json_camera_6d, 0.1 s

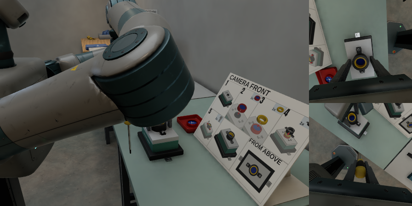R -75 25 670, 1 93 38, 71 26 -66, 29. L 18 86 914, 1 93 37, -96 12 -27, 75. Base. Camera 511, -1 -93 -37
{"right": {"position": [-0.075, 0.025, 0.670], "rotation": [0.708, -0.271, 0.653, 0.706, 0.263, -0.657], "gripper": 0.029}, "left": {"position": [0.018, 0.086, 0.914], "rotation": [0.296, 0.356, -0.886, -0.955, 0.118, -0.272], "gripper": 0.075}, "base": [0.000, 0.000, 0.000]}

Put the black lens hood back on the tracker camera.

{"right": {"position": [-0.075, 0.024, 0.670], "rotation": [0.708, -0.270, 0.653, 0.706, 0.263, -0.657], "gripper": 0.020}, "left": {"position": [0.018, 0.081, 0.911], "rotation": [0.296, 0.357, -0.886, -0.955, 0.118, -0.271], "gripper": 0.075}, "base": [0.000, 0.000, 0.000]}
